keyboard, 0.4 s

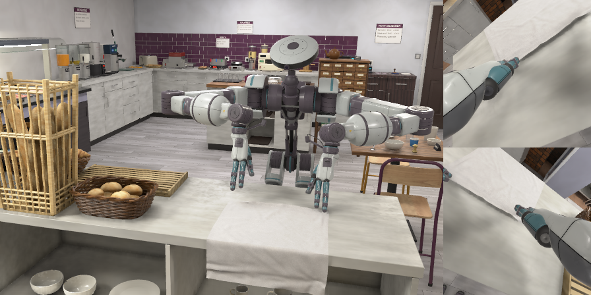R 99 593 1750, 9 94 33, -23 35 -91, 35, tips 73 128 92, 38 177 120, 6 189 126. L 424 652 1682, 8 95 30, 23 -31 92, 35, tips 73 -128 92, 38 -177 120, 6 -190 125. Camera 1599, 0 27 96, 100 -1 0

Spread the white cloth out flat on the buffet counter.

R> d1 f31 w3 x1 L> f1 w1 x2
